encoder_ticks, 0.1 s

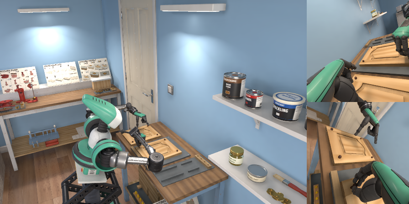R joints 96 28 -79 130 55 -73 53, 386 95 64, 5 7 -100, 63 78 9, 6, tips 15 36 124, 23 57 125, 6 56 125, -10 43 56, -22 42 51. L joints 136 95 -116 109 135 -54 -41, 495 305 108, 6 -41 -91, -68 65 -34, 72, tips 15 12 123, 15 -105 124, 6 -44 74, -10 -40 66, -21 -40 59. Torso joints 130. Base. Camera -81 -1460 1089, 33 86 -38, 93 -37 -2
3145,2363,1148,3533,2673,1214,2646,6,15,36,124,23,57,125,6,56,125,-10,43,56,-22,42,51,3600,3128,727,3285,3580,1429,1587,72,15,12,123,15,-105,124,6,-44,74,-10,-40,66,-21,-40,59,130,0,0,2048

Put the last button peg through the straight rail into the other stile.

3141,2364,1144,3533,2667,1216,2647,0,15,41,123,23,56,124,6,51,123,-11,42,57,-22,42,52,3600,3128,727,3285,3580,1429,1587,71,15,11,123,15,-106,124,6,-44,74,-10,-40,66,-21,-40,59,130,0,0,2048
